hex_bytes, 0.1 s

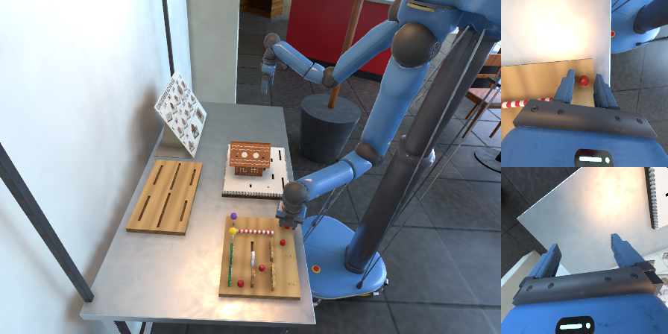R 129 632 1387, 0 100 0, -33 0 -94, 94. L 196 832 666, 8 97 25, 96 0 -27, 38. Base. Camera 872, 4 65 76, 100 -7 0

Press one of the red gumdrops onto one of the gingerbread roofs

800800800800800800000800800800800800800FFF800800800
